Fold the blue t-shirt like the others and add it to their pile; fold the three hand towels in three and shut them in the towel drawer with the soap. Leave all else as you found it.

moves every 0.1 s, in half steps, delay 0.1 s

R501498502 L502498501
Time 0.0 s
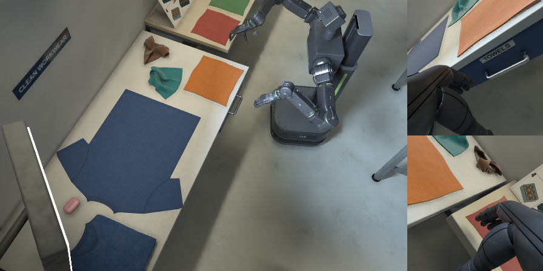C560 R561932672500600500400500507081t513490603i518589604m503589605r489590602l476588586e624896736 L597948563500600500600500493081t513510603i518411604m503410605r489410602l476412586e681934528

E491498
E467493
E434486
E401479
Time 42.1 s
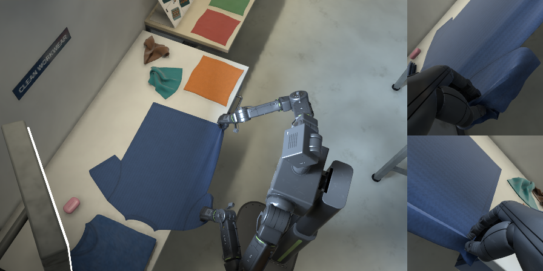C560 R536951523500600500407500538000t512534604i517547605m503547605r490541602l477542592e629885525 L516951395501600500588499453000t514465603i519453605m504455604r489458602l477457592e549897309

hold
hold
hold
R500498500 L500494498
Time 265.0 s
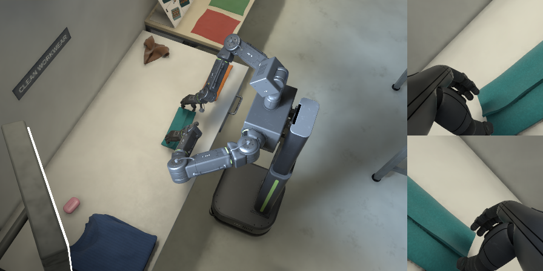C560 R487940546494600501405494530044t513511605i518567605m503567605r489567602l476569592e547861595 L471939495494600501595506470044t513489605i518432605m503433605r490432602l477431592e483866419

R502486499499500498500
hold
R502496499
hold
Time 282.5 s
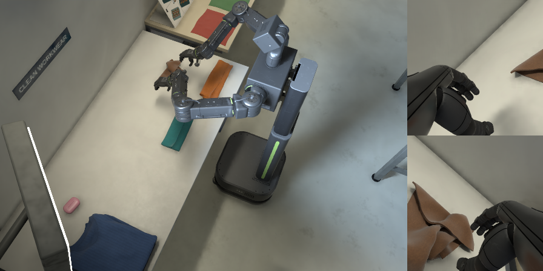C560 R481928624485599508412483545045t513511604i518568606m504568605r490569602l477570592e561861658 L451928574491600503592510462044t513489605i518432605m503433605r489432602l477431592e486859492

R523484603497488497500e572478537 L491508519e500502530
R516492576499492498500 L494504511e501500517
R511496543
R507498521500498500500
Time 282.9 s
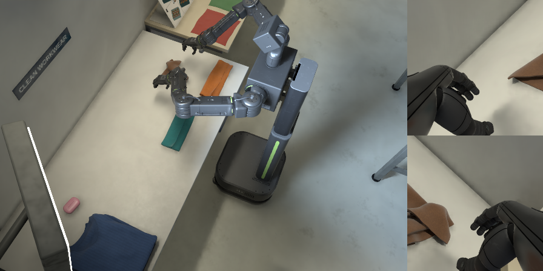C560 R485925641486599505409485539045t512511604i518568606m504568605r490569602l477570592e573856665 L449930578491600503592510462044t513489605i518432605m503433605r490432602l477431592e486860497

hold
hold
hold
hold
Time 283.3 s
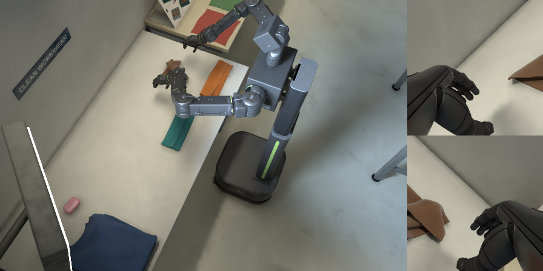C560 R486925644486599505409485538045t512511604i518568606m504568605r490569602l477570592e575855666 L449930578491600504592510462044t513489605i518432605m503433605r490432602l477431592e486860498

R498504496 L499502503
R494510496502500504500 L498506512
R484520493503500507500 L494514526
R475530493507500512500 L491522541
R468540490509500516500 L487532553
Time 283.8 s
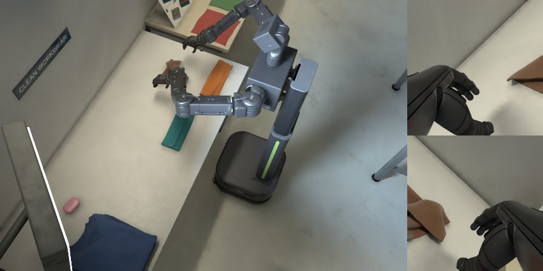C560 R485926644486599505409485538045t512511604i518568606m504568605r490569602l477570592e574857666 L448931579491600504592510462044t513489605i518432605m503433605r489432602l477431592e486861500

R463548489509500518500 L487538562
R463552489508500520500 L485540569
R463554489509500522500 L484540571
R467550488508498520500 L485536569
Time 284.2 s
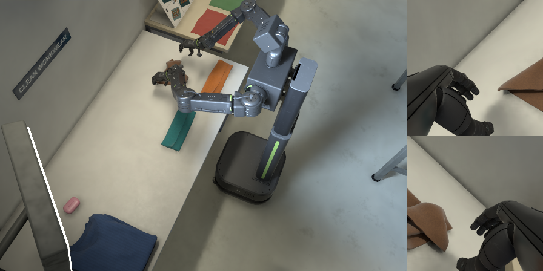C560 R479933643477597510411475537045t512511604i518568606m504568605r490569602l477570592e570864663 L445937589491600503592509462044t513489605i518432605m503433605r489432602l477431592e488866510

R472544490508498518500e475548476 L488532561e532530582
R479536491506498515500e478536479 L493524546
R485526491505500511500 L496516532
L499508518
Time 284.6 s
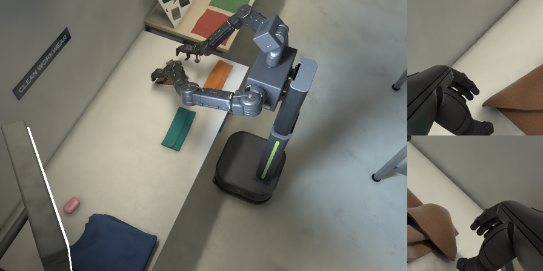C560 R473941642467593514413464535045t512511604i518568606m504568605r490569602l477570592e566871659 L443943600491600503592509462044t513489605i518432605m503433605r489432602l477431592e492871523

hold
hold
hold
hold
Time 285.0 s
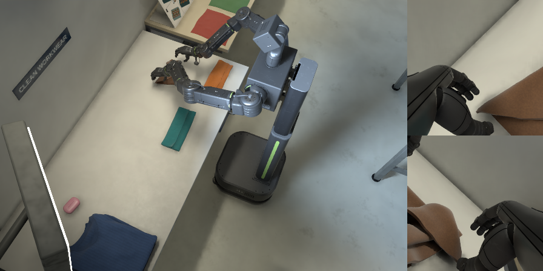C560 R472943641465592515415462535045t512511604i518568606m504568605r490569602l477570592e565873658 L443944602491600504592510462044t513489605i518432605m503433605r489432602l477431592e494872526

hold
hold
R501498497
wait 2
R499502498499502498500 L500502500
R496508500498504496500 L498508501
R489522500495506489500 L495520504499500498500
R485534500494510485500 L492528508
R482542499490512480500 L489536511501500497500
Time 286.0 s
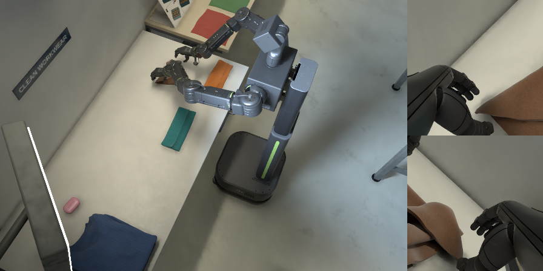C560 R471944641467593514414464537045t512511604i518568606m504568605r490569602l477570592e564874657 L442945603491600504592510462044t513489605i518432605m503433605r489432602l477431592e495873527

R483542501492512480500 L489538511501500497500
R487534499493510483500 L493532509
R490524498495508487500 L497524508
R495512498 L501514502
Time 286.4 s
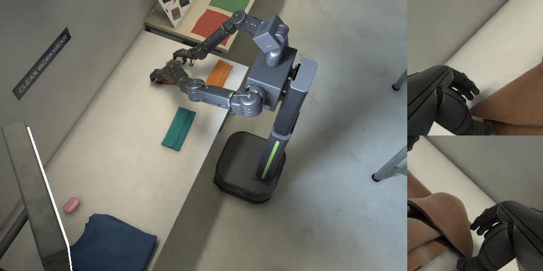C560 R469951641477597511414475543045t512511604i518568606m504568605r490569602l477570592e559875653 L440951605493600504592508462044t513489605i518432605m503433605r489432602l477431592e500878533

hold
hold
hold
hold
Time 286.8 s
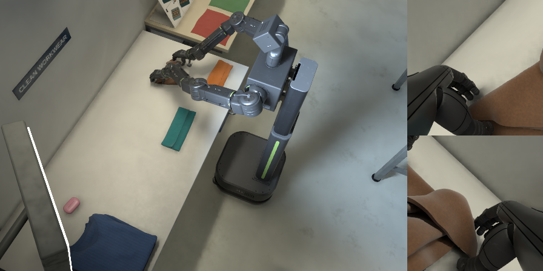C560 R468953641481598510414478546045t512511604i518568606m504568605r490569602l477570592e557876651 L440953606493600504592508462044t513489605i518432605m503433605r489432602l477431592e502880536

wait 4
R501500497
hold
R501502497 L502500495
hold
R502502499 L503502497
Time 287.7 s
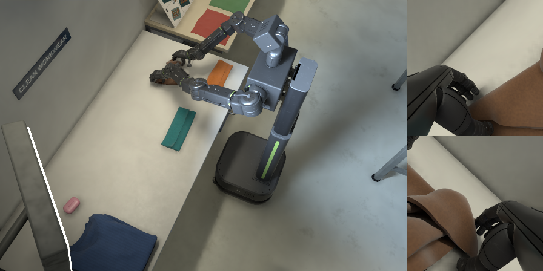C560 R468953641481598510414478546045t512511604i518568606m504568605r490569602l477570592e557876651 L440953605493600504592508462044t513489605i518432605m503433605r489432602l477431592e502880536

R502504499t500500501 L503502497
hold
hold
Rm499501500
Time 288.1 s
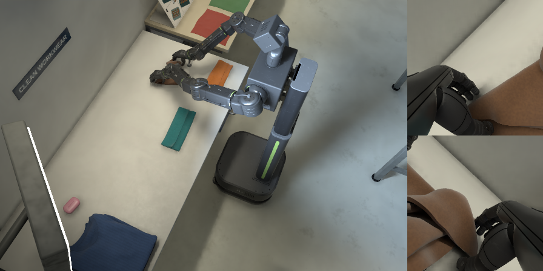C560 R468953641481598510414478546044t513511605i518568606m504568605r490569602l477570592e557876651 L440954605493600504592508462043t513489605i518432605m503433605r489432602l477431592e503881537

hold
Rt500499500
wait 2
Rt500504500i500495499m500495500r500495500l500494500 Lt500495500i500505500m500505500r500505500l500506500
R501502497t500505500i500495500 L503500497
Ri500495500r500495500l500495500 Li500505500m500505500r500505500l500506500
Rt500504500i500495500m500496500r500495500l500496500 Lt500496500i500504500m500504500r500504500
